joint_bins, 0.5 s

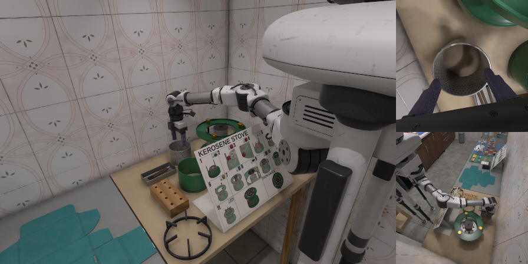R joints 32 94 -103 60 -80 80 -63, 897 -26 118, 0 0 -100, -100 -1 0, 77. Torso joints 660. Base. Camera 21 462 671, 73 -51 -45, -59 -80 -5

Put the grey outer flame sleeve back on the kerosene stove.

127 123 125 126 125 123 128 178 128 128 128 128
